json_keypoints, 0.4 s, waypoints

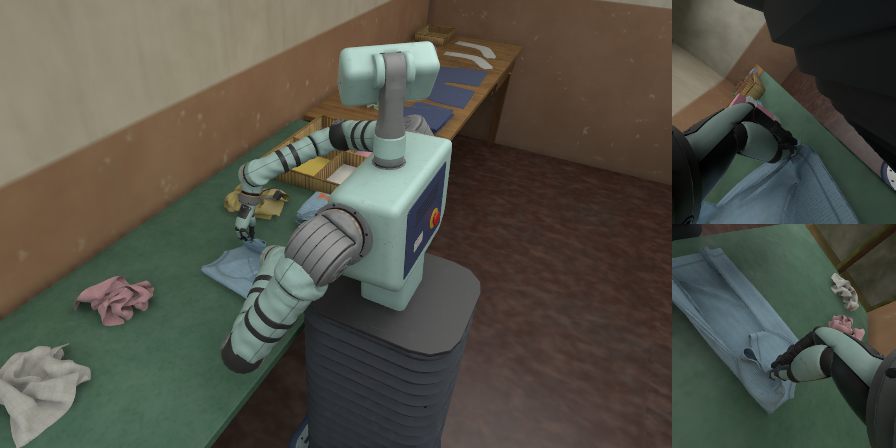R 470 -86 91, -1 -21 -98, 6 98 -21, 0, tips 13 33 106, 18 43 106, 3 40 106. L 244 -68 44, -1 -19 -98, 6 98 -19, 0, tips 12 -33 105, 19 -42 106, 2 -40 105. Base. Camera -294 816 1016, 37 -71 -60, -88 -47 2
{"right": {"points": [471.6, -61.0, 208.2, 469.4, -95.5, 92.9, 470.7, -75.9, 88.7], "thumb": [12.8, 33.4, 105.9], "index": [18.1, 43.2, 105.8], "middle": [3.0, 39.8, 105.6]}, "left": {"points": [245.5, -44.4, 162.0, 244.8, -57.8, 42.4, 243.5, -77.4, 46.2], "thumb": [12.0, -33.1, 104.8], "index": [18.5, -42.0, 105.5], "middle": [2.3, -39.6, 104.8]}, "base": [0.0, 0.0, 0.000]}

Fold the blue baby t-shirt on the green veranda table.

{"right": {"points": [476.0, -9.0, 192.0, 473.3, -54.0, 80.3, 474.5, -35.0, 74.4], "thumb": [16.9, 68.0, 88.5], "index": [15.2, 21.3, 94.9], "middle": [4.5, 30.3, 100.2]}, "left": {"points": [248.3, -23.5, 156.7, 246.5, -43.1, 37.9, 245.3, -62.5, 42.8], "thumb": [16.5, -63.9, 88.4], "index": [14.8, -21.4, 94.6], "middle": [4.3, -30.8, 99.4]}, "base": [0.0, -0.1, -0.001]}
